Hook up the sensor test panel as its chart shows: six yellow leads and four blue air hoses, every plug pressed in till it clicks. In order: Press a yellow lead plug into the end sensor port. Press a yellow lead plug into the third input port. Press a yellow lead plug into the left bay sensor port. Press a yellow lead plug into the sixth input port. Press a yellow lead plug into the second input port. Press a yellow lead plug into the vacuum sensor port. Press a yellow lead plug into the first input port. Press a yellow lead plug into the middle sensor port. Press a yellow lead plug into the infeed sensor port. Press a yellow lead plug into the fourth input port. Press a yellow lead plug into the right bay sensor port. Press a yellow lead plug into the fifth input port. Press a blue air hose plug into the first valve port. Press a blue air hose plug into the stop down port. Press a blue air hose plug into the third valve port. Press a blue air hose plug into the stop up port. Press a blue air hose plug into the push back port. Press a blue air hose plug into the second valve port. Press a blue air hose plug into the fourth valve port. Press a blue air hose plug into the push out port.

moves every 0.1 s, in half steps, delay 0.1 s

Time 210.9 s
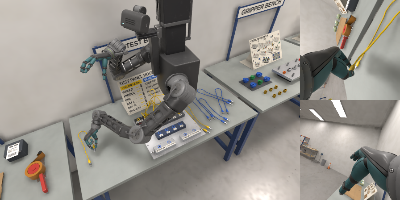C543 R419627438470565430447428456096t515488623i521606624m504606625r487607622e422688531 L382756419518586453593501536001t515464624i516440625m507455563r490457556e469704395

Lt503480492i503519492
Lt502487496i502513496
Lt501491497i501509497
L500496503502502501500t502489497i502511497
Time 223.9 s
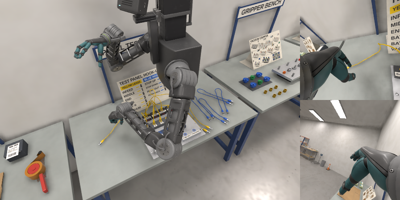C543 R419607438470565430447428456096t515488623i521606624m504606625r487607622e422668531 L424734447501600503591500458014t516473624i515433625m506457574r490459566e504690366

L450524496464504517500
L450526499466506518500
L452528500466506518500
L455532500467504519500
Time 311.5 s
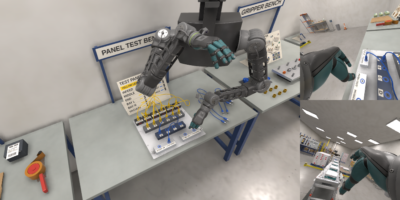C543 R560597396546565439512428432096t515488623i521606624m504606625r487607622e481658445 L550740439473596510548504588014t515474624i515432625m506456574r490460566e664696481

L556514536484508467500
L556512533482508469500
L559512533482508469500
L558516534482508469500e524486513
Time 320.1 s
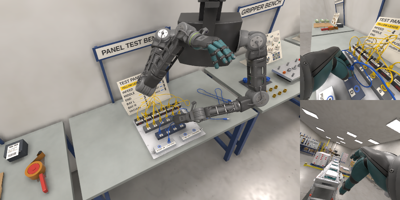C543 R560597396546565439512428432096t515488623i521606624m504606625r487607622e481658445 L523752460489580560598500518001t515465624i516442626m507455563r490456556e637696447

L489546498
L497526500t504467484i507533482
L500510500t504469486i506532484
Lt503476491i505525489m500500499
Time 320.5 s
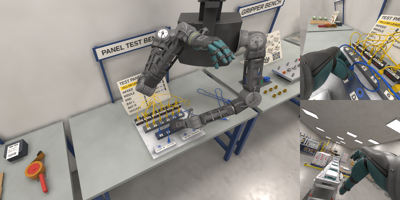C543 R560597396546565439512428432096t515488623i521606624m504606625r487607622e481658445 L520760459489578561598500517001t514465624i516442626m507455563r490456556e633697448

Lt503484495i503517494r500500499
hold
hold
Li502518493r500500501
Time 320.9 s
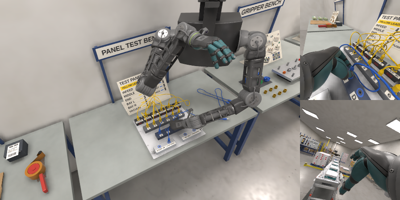C543 R560597396546565439512428432096t515488623i521606624m504606625r487607622e481658445 L520761459489578561598500518002t514465624i517442626m507455562r490456555e633697448

hold
hold
hold
hold
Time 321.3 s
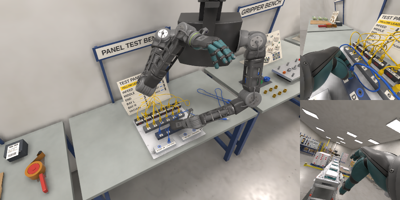C543 R560597396546565439512428432096t515488623i521606624m504606625r487607622e481658445 L520761459489578561598500518002t514466624i516442626m507455562r490456556e633697448

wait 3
L500502500508500494500
L500502500514500491500
L498500499509500492500
hold
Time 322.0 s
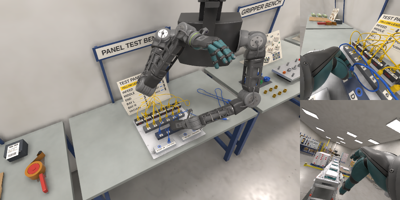C543 R560597396546565439512428432096t515488623i521606624m504606625r487607622e481658445 L520761459492575565598496517002t514466624i516442626m507455562r490456556e632696448

L500500500
hold
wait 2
L500498500
hold
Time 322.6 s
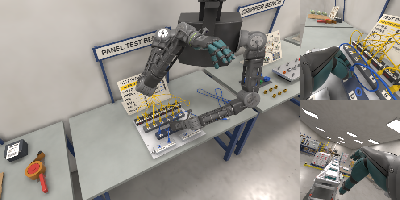C543 R560597396546565439512428432096t515488623i521606624m504606625r487607622e481658445 L520761459493575566598494517002t514466624i516442626m507455562r490456556e631696447

L500502500
L500506500
L499512502
L500514500
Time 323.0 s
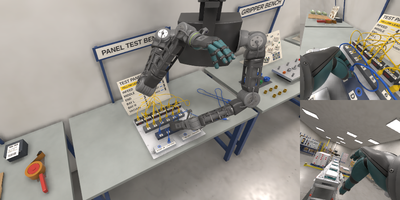C543 R560597396546565439512428432096t515488623i521606624m504606625r487607622e481658445 L520761459493575566598494517002t514466624i516442626m507455562r490456556e631696447

L500510500
Lt502481494i503519493m500500501
Lt503478492i504522491
Lt503474490i505525489
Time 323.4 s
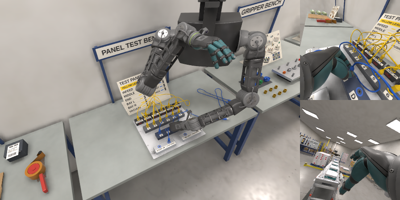C543 R560597396546565439512428432096t515488623i521606624m504606625r487607622e481658445 L520763459493575566598494517002t515466624i516442626m507455562r490456556e630696448

Lt504469486i506531484
Lt505465483i507534481
L503504500500500503500t505463482i507536480
L506504500500500506500
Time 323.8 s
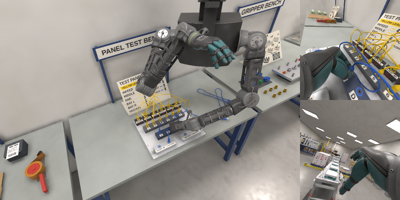C543 R560597396546565439512428432096t515488623i521606624m504606625r487607622e481658445 L520763459493575566598494517001t515465624i516443626m507455563r490456556e630697448

L508506499499500507500
L507508501499500507500i507536479
L509512502499500507500
L510518501498500509500
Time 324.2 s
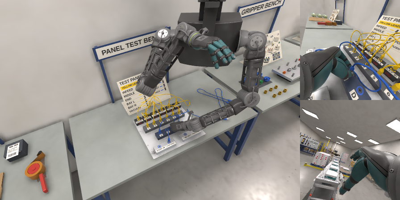C543 R560597396546565439512428432096t515488623i521606624m504606625r487607622e481658445 L521763459489574566598499517001t514465624i517443626m507455563r490456556e632697449

L513524501498498509500
L514528502500500506500
L514530502500500503500
L514528502
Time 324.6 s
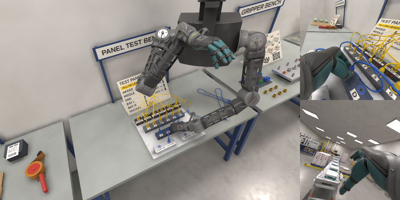C543 R560597396546565439512428432096t515488623i521606624m504606625r487607622e481658445 L521765459483573566598506518001t516465624i516442626m507455563r490456556e633698452

L513524503498500496500
L506516502499502489500
L500506503499502483500
L500506503499500486500
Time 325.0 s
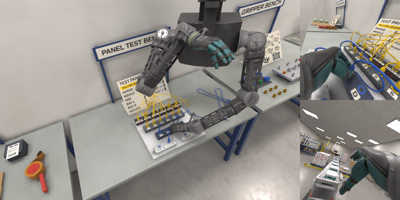C543 R560597396546565439512428432096t515488623i521606624m504606625r487607622e481658445 L521765459485573566598505518001t517465624i517442626m507455563r490456556e632698451

hold
hold
L500500500500500500500
hold
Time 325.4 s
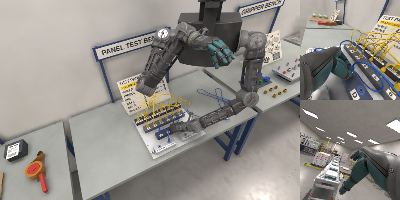C543 R560597396546565439512428432096t515488623i521606624m504606625r487607622e481658445 L520765459489574566598499518001t516465624i516443626m507455563r490456556e631697450

hold
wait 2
L502504501t503470487i506529485m500501502r500501501
L503506503t501489496i502511495m500502504r500503506
Lt500505499i500494499m500503507r500501507
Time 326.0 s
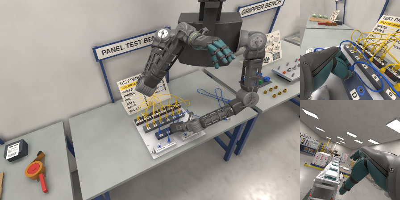C543 R560597396546565439512428432096t515488623i521606624m504606625r487607622e481658445 L520765459488574566598499518001t516465624i516442626m507456565r490458558e631697450

L503506503t499509500i499490500m499500508r500502508
Lt499510500i499490500
Lt500506501i499492500m500499504r500501503
Lt500501500m500500502
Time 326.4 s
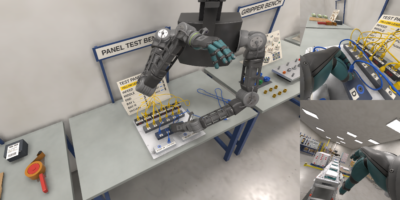C543 R560597396546565439512428432096t515488623i521606624m504606625r487607622e481658445 L521766459489574566598499518016t515475624i515432625m506456573r490460566e631698450

L500498497i499497500
L503486487t500499500
L507470471i499500500
L519448460498496499500
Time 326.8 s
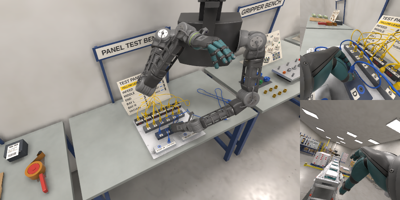C543 R560597396546565439512428432096t515488623i521606624m504606625r487607622e481658445 L521763456489574566598499518016t515474624i515430625m506457574r490460566e632697448

L531432461497490497500i500502500
L557430481494482498500i500503500
L578438505491474498500
L591458524487470497500i500502500
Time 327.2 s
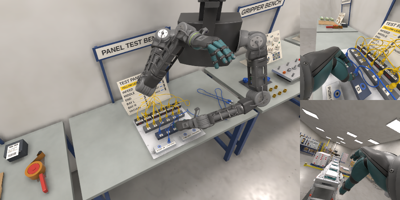C543 R560597396546565439512428432096t515488623i521606624m504606625r487607622e481658445 L530750451483577561596499528015t515474624i515431625m506457574r490460566e644694446

L590480531484468494500
L583496533482468493500
L579502532482470490500
L573506529481472489500
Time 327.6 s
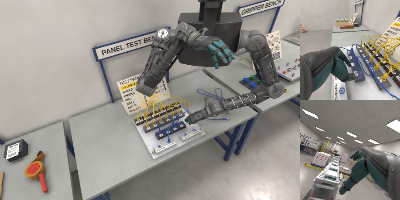C543 R560597396546565439512428432096t515488623i521606624m504606625r487607622e481658445 L549746457474585546587499550014t515474624i515432625m506457574r490460566e668691458

L568510525479474487500
L563510526479474484500
L560510523479474482500
L555510522479474479500
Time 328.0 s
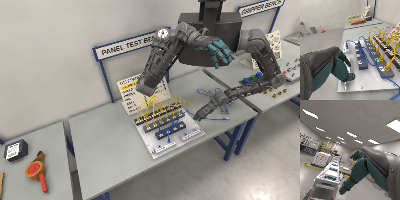C543 R560597396546565439512428432096t515488623i521606624m504606625r487607622e481658445 L563748461476593528575500566014t515474624i515432625m506457574r490460566e680687478

L554510520480476477500
L552510519480478477500
L549510516479478476500
L547510520481478473500
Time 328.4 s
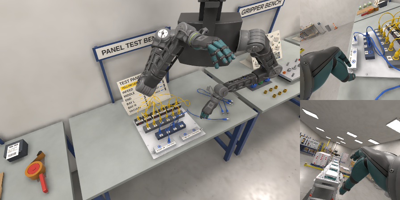C543 R560597396546565439512428432096t515488623i521606624m504606625r487607622e481658445 L575750464487599510562500578014t515474624i515432625m506457574r490460566e683682498

L544510520482478471500
L544510517482478471500
L542512518484480473500
L542514518485482471500
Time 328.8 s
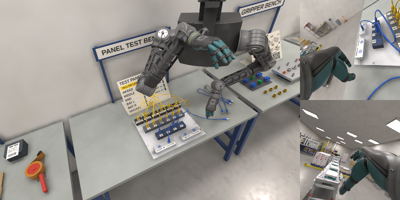C543 R560597396546565439512428432096t515488623i521606624m504606625r487607622e481658445 L586751467506600497548500588014t515474624i515432625m506457574r490460566e680678513

L542512518487482470500
L541512517488480468500e471500533
L541512517488480468500
L541514514488482468500
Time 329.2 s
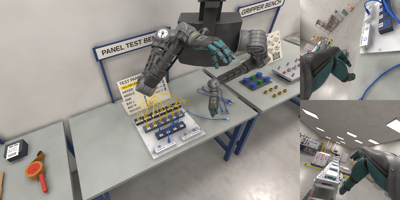C543 R560597396546565439512428432096t515488623i521606624m504606625r487607622e481658445 L596754471529595490535500594014t515474624i515432625m506457574r490460566e675677522

L541516514489484467500
L541516514491484468500
L541518514492482467500
L542522513492482467500
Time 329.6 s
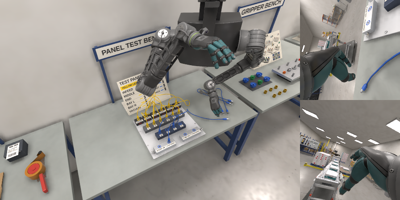C543 R560597396546565439512428432096t515488623i521606624m504606625r487607622e481658445 L606757474552585488523500597014t515474624i515432625m506457574r490460566e668678527

L540526511495484466500
L542532510496484468500
L545538510496484468500
L542542513498488472500
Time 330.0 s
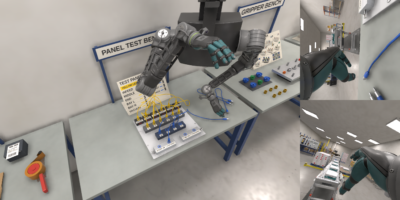C543 R560597396546565439512428432096t515488623i521606624m504606625r487607622e481658445 L616762477572569492510500599014t515474624i515432625m506457574r490460566e659681529

L538544512499492480500
L526532507499496489500
L509518502
hold
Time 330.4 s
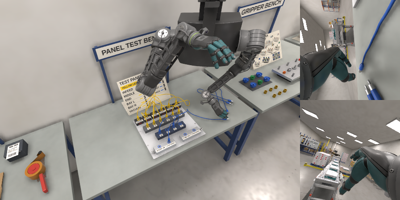C543 R560597396546565439512428432096t515488623i521606624m504606625r487607622e481658445 L623769479581558495505500600014t515474624i515432625m506457574r490460566e654684528

hold
hold
L500522500
L498542499
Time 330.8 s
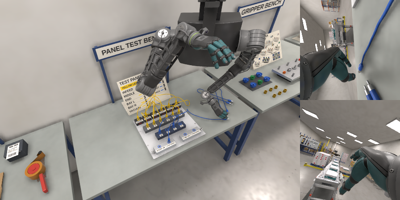C543 R560597396546565439511428432096t515488623i521606624m504606625r487607622e481658445 L623772479581559496505500600014t515474624i515432625m506457574r490460566e653685527

L497544497
L498534496
L500518497
L500506500
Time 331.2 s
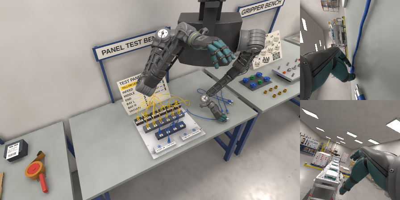C543 R560597396546565439512428432096t515488623i521606624m504606625r487607622e481658445 L622779478581558496505500600014t515474624i515432625m506457574r490460566e649688524

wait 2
L500500500t501495500i500505500
hold
Li501505500
Lt501496500i501506500
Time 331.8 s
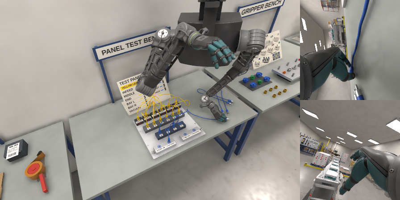C543 R560597396546565439512428432096t515488623i521606624m504606625r487607622e481658445 L622779478581559496505500600010t514471624i515435626m506457574r490460566e649688524

Lt501496500
Lt500496500i500506500
Lt500496500i501507500
L502502501t501498499i501505498
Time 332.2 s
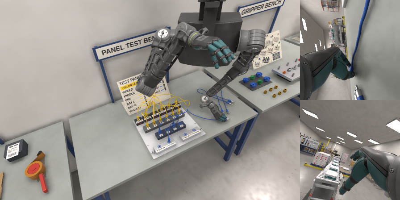C543 R560597396546565439512428432096t515488623i521606624m504606625r487607622e481658445 L622779478581559496505500600004t515467625i515439626m506457574r490460566e649688524

Lt501491497i502511496m500500498r500500498
Lt502485494i503516493m500500497r500500497
Lt502482494i503517493m500500497r500500497
Li503517493m500500497r500500497
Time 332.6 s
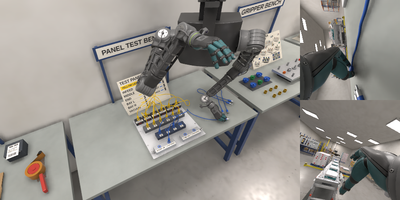C543 R560597396546565439512428432096t515488623i521606624m504606625r487607622e481658445 L622779478581559495505500600002t515465624i516441625m506456572r490460564e649688524

Lm500500497r500500497
Lm500500497r500500497
Lm500500497r500500497
L499498502t502481493i504520492m500500497r500499497
